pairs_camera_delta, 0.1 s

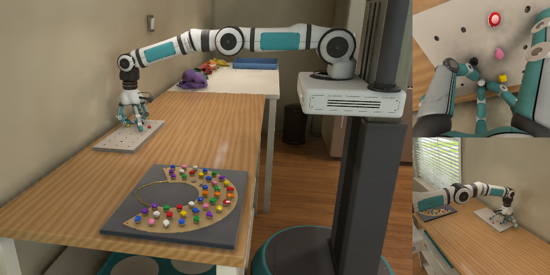R -306 -56 1416, -2 94 35, -99 4 -16, 22, tips 0 -19 133, 113 -37 129, 11 15 133, -11 15 132, -113 -37 129. Base. Camera 444, -1 -94 -34

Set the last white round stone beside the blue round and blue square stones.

position x=+0 y=+0 z=+0 grip=-10 thumb thumb_x=+0 thumb_y=+5 thumb_z=+0 index index_x=+0 index_y=+0 index_z=+0 middle middle_x=-3 middle_y=-4 middle_z=+0 ring ring_x=+3 ring_y=-4 ring_z=+0 little little_x=+0 little_y=+0 little_z=+0 | base forward=+0 left=+0 turn_left=+0.0
